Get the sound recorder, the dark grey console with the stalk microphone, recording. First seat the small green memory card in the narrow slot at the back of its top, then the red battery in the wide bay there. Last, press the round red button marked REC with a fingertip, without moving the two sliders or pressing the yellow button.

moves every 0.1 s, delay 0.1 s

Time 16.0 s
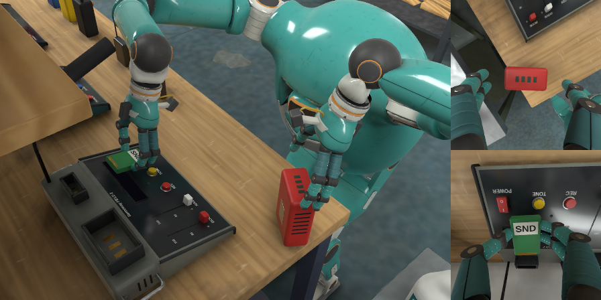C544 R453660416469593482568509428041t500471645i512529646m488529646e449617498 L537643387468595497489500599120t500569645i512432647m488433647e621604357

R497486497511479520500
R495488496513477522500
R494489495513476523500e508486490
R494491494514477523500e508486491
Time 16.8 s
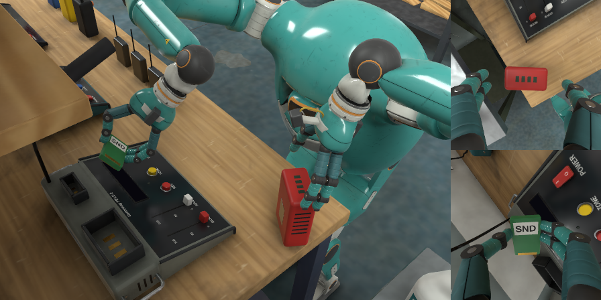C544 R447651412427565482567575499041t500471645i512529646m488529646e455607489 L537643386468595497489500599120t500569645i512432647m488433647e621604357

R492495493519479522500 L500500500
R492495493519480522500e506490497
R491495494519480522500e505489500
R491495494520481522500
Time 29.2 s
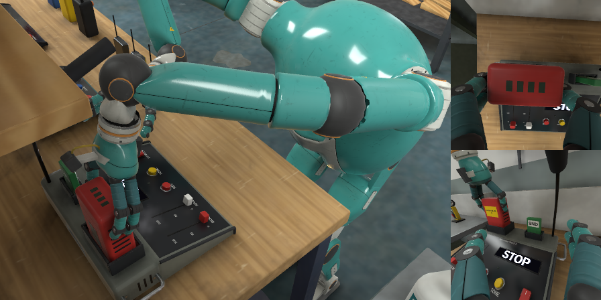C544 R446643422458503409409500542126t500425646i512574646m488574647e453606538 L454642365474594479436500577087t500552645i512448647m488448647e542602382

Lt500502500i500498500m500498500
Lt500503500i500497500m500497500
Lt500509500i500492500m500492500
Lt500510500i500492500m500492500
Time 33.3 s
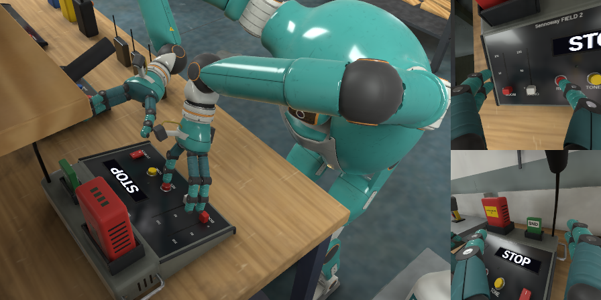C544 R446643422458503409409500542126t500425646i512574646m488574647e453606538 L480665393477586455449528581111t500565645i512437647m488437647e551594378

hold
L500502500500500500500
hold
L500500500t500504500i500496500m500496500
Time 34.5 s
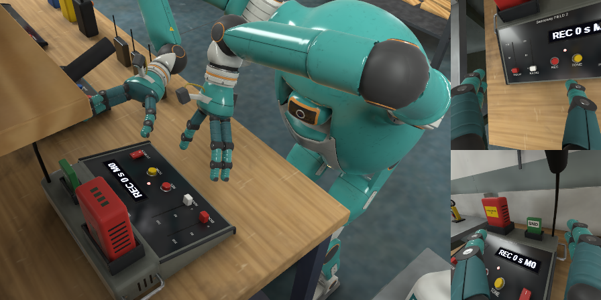C544 R446643422458503409409500542126t500425646i512574646m488574647e453606539 L494646405476586455449528581126t500576645i512426647m488426647e560584379

L510491509e501499500
hold
hold
hold
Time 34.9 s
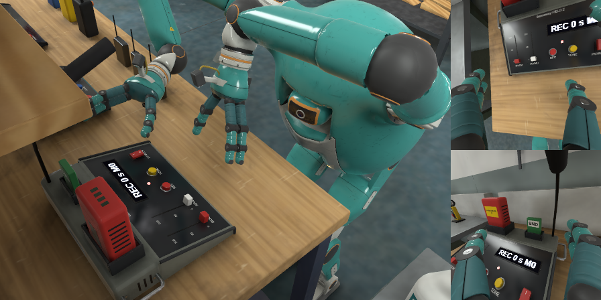C544 R446643422458503409409500542126t500425646i512574646m488574647e453606539 L497644408476586455448528581126t500576645i512426647m488426647e560584379

hold
hold
hold
hold
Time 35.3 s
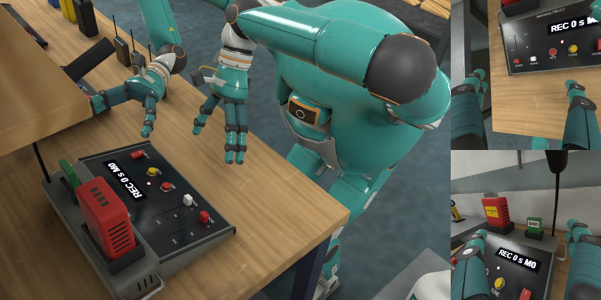C544 R446643422458503409409500542126t500425646i512574646m488574647e453606539 L497644408476586455449528581126t500576645i512426647m488426647e560584379

hold
hold
hold
hold
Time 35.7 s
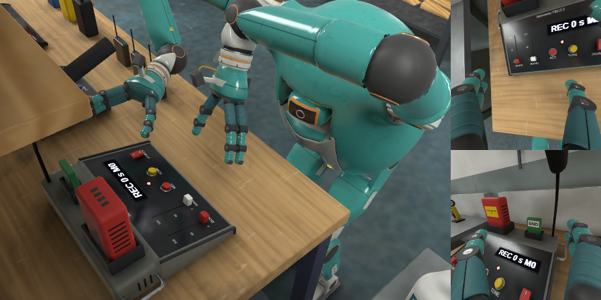C544 R446643422458503409409500542126t500425646i512574646m488574647e453606539 L497644408476586455449528581126t500576645i512426647m488426647e560584379

done
